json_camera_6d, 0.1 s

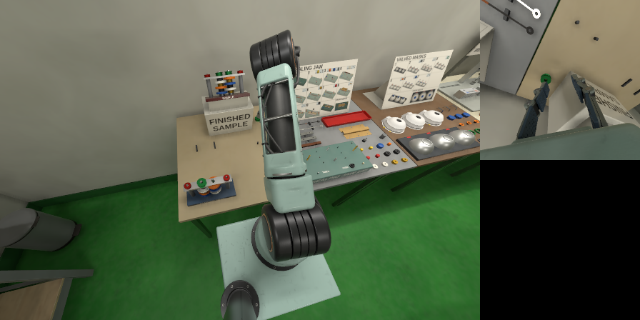R 122 -270 885, -21 46 86, -49 72 -50, 56. Base. Camera 707, 0 -56 -83
{"arm": {"position": [0.122, -0.270, 0.885], "rotation": [0.847, 0.527, -0.073, -0.489, 0.717, -0.497], "gripper": 0.056}, "base": [0.000, 0.000, 0.000]}

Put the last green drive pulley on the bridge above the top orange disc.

{"arm": {"position": [0.123, -0.295, 0.926], "rotation": [0.860, 0.509, -0.038, -0.457, 0.735, -0.501], "gripper": 0.056}, "base": [0.000, 0.000, 0.000]}
